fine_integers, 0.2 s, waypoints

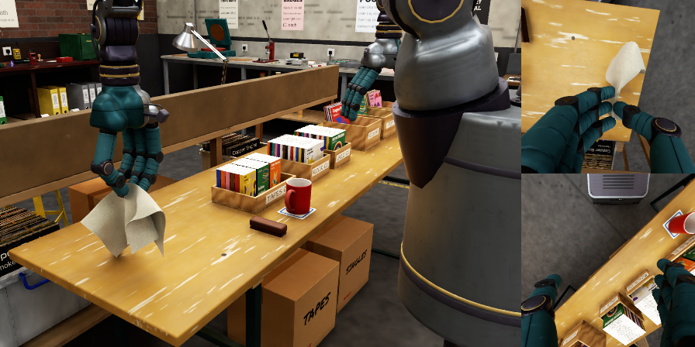R 722 -90 289, 0 0 -100, 0 100 0, 202, tips 0 -119 232, 37 116 235, 0 116 235, -37 116 235. L 361 713 209, 1 0 -100, -78 63 0, 0, tips 0 25 228, 37 4 230, 0 -3 234, -37 6 229. Camera -665 612 580, 92 -19 -33, -20 -98 1
72161,-8961,28911,-3,-31395,28,20170,0,-11908,23205,3685,11643,23469,0,11644,23469,-3685,11644,23469,36059,71298,20875,-13458,28287,-16,13,0,2526,22826,3685,393,23024,0,-316,23365,-3685,580,22942

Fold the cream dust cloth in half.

72160,-8947,28915,1,-31405,12,20170,0,-11900,23209,3685,11633,23473,0,11633,23473,-3685,11633,23473,36044,71301,20886,-13455,28289,-16,0,0,1474,22414,3685,631,22907,0,646,22962,-3685,691,22869
